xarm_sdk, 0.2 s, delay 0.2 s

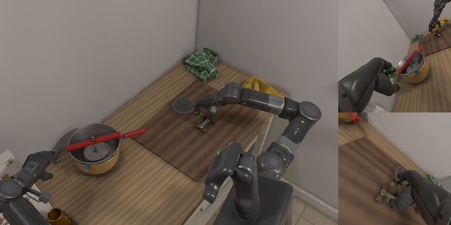R 419 -460 81, 0 0 -100, 99 -16 0, 36, tips 15 21 124, 24 72 125, 7 72 125, -10 40 66, -21 39 59. L 708 135 215, 13 -45 -89, -25 85 -46, 22, tips 15 -28 124, 21 -65 126, 4 -65 125, -12 -66 122, -28 -68 109. Base. Camera 60 468 1125, 35 -60 -72, -86 -51 0
right.set_servo_cartesian([419.4, -460.1, 81.3, 180.0, -0.1, 80.6])
right.set_gripper_position(315)
right.move_thumb(15.3, 21.4, 124.2)
right.move_index(24.1, 71.6, 125.1)
right.move_middle(6.7, 72.4, 125.0)
right.move_ring(-9.8, 40.4, 66.1)
right.move_little(-21.4, 39.2, 59.5)
left.set_servo_cartesian([707.6, 134.8, 215.3, -152.3, 0.1, -163.8])
left.set_gripper_position(196)
left.move_thumb(15.1, -28.0, 124.3)
left.move_index(20.9, -65.5, 125.6)
left.move_middle(4.1, -64.9, 125.2)
left.move_ring(-12.1, -66.1, 122.0)
left.move_little(-27.7, -67.9, 109.5)
base.move(0.0, 0.0, 0.0)

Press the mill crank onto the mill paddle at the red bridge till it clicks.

right.set_servo_cartesian([422.4, -456.4, 44.6, 179.9, -0.1, 80.6])
right.set_gripper_position(314)
right.move_thumb(15.1, 21.2, 124.4)
right.move_middle(6.6, 72.7, 125.0)
right.move_ring(-9.8, 40.6, 65.6)
right.move_little(-20.7, 38.8, 59.5)
left.set_servo_cartesian([707.5, 134.7, 215.6, -152.3, 0.1, -163.8])
left.set_gripper_position(195)
left.move_thumb(15.5, -28.1, 124.3)
left.move_index(20.9, -66.1, 124.9)
left.move_little(-27.6, -67.9, 109.4)
